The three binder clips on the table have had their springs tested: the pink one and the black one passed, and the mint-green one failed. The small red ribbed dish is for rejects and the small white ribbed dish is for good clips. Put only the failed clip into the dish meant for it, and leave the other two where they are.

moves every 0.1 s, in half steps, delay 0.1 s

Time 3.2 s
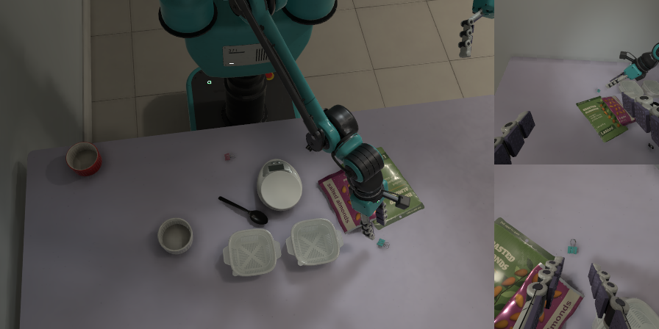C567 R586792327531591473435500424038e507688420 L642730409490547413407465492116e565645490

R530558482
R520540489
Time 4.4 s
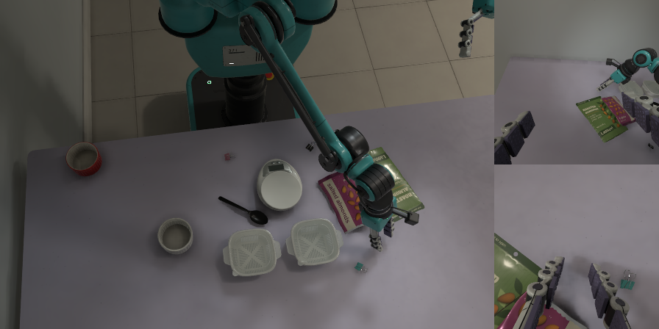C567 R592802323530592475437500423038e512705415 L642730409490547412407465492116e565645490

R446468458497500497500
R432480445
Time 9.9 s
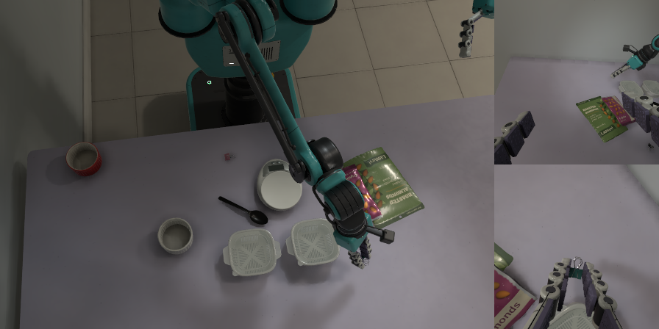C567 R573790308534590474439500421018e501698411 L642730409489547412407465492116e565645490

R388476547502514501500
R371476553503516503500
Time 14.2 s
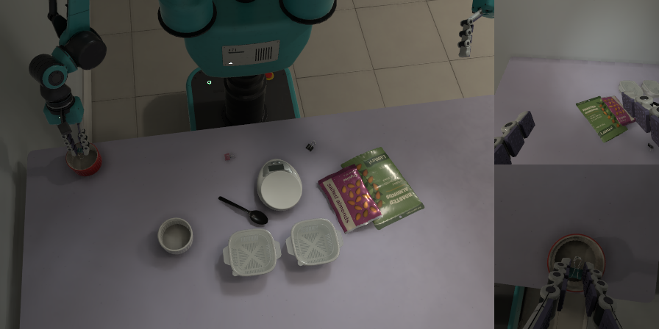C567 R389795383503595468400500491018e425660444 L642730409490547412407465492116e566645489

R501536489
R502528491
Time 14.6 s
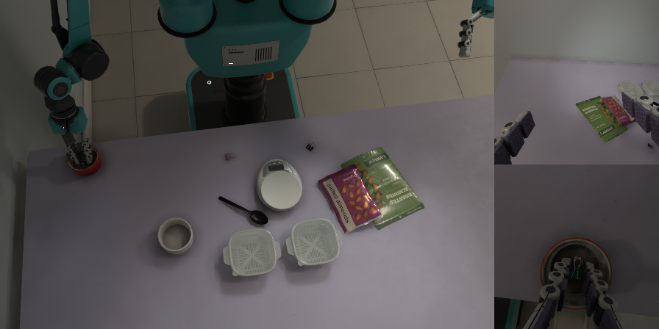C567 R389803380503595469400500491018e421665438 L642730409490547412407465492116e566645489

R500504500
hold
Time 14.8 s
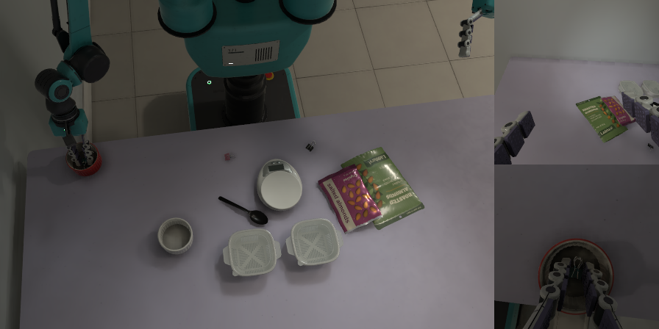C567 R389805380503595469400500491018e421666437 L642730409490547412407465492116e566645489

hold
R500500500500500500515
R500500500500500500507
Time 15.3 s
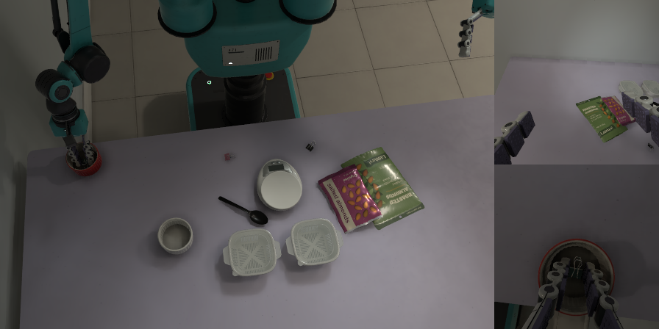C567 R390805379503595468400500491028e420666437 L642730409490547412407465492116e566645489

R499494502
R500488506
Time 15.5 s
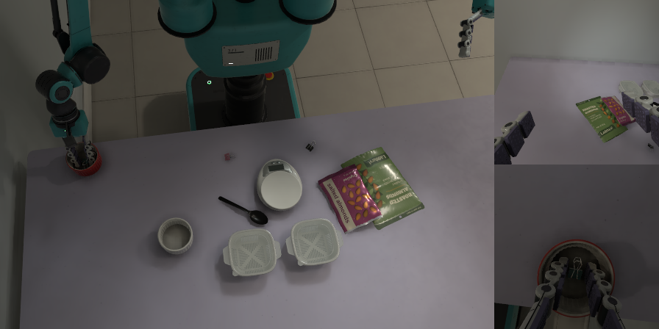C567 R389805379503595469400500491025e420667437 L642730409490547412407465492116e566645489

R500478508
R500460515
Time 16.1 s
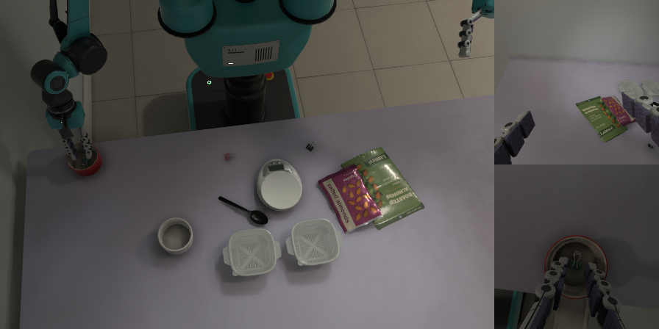C567 R389797382503595469400500491025e425660443 L642730409490547412407465492116e566645489

R497390538498500500540
R499398535498500500540
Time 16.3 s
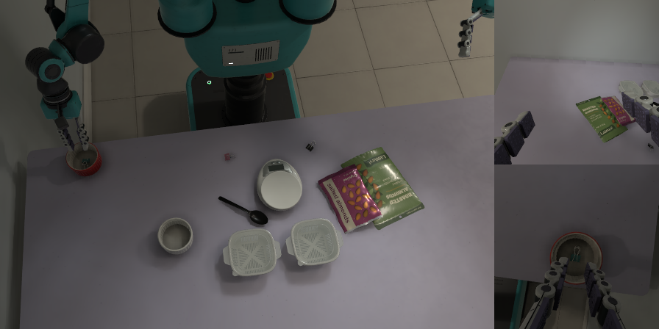C567 R389788385503595469400500491030e430654450 L642730409490547412407465492116e566645489

R500410531498500500535
R498430523
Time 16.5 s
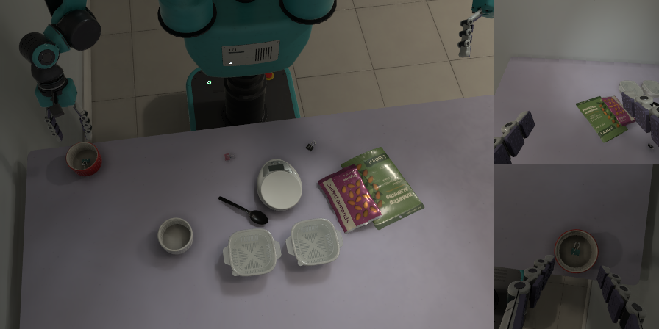C567 R389779388503595469400500491070e436650458 L642730409490547412407465492116e566645489

R498450517
R499470511
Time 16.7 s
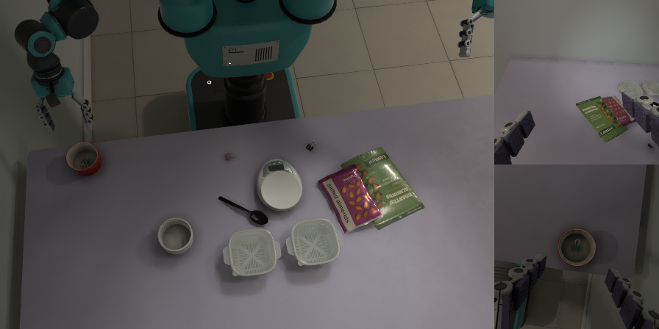C567 R389773390503595469400500491085e441647463 L642730409490547412407465492116e566645489

R499484504500500500500
hold
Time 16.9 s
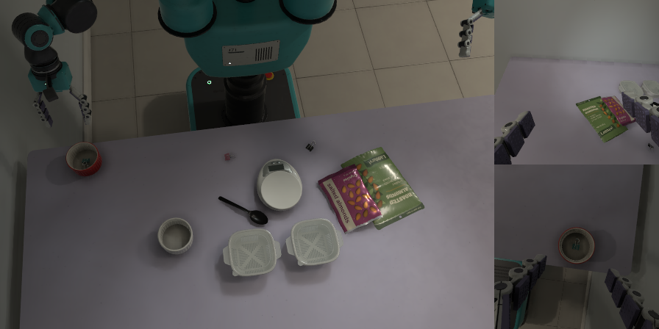C567 R389770391503595468400500491085e443646465 L642730409490547412407465492116e566645489

hold
hold
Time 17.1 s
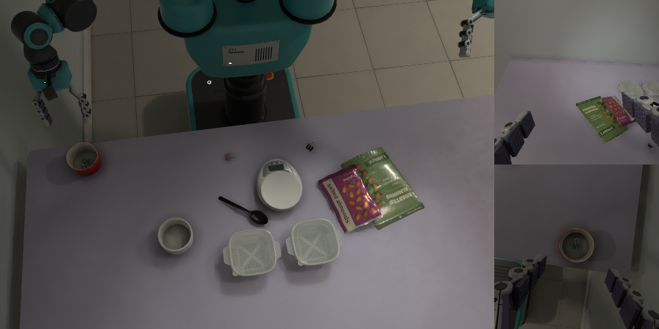C567 R388769391503595469400500491085e443646466 L642730409490547412407465492116e566645489

hold
hold
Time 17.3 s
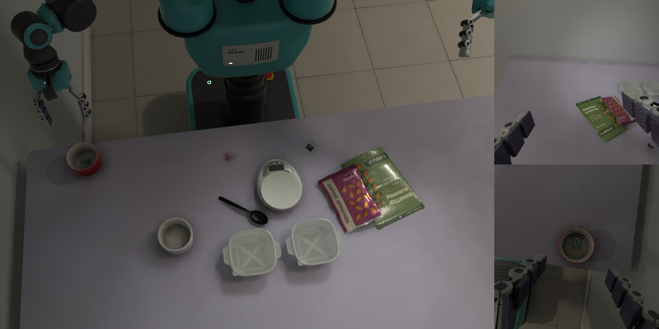C567 R388769391503595469400500491085e443646466 L642730409490547412407465492116e566645489

hold
hold
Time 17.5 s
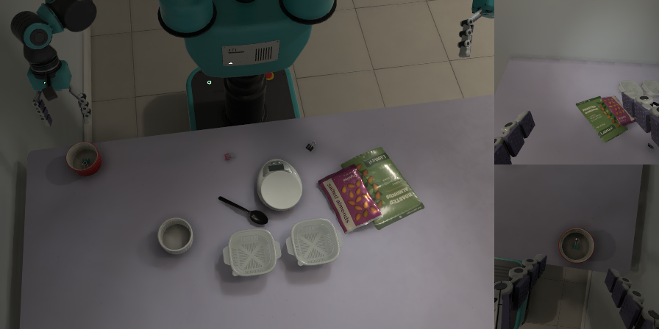C567 R388769391503595469400500491085e443646466 L642730409490547412407465492116e566645489

hold
hold
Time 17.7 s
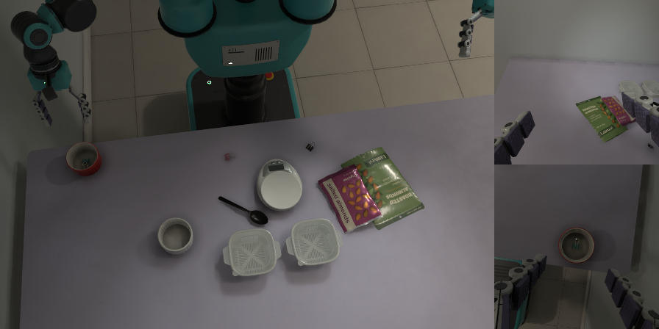C567 R388769391503595469400500491085e443646466 L642730409490547412407465492116e566645489

hold
hold
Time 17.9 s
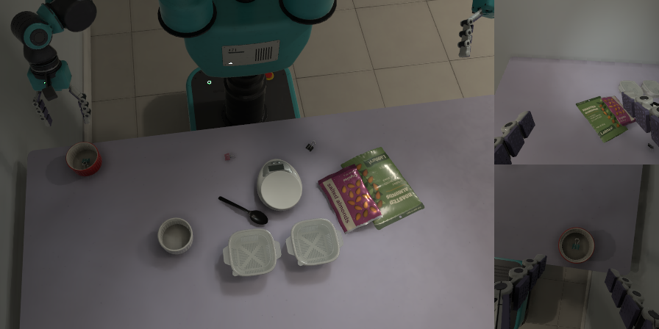C567 R388769391503595469400500491085e443646466 L642730409490547412407465492116e566645489

done
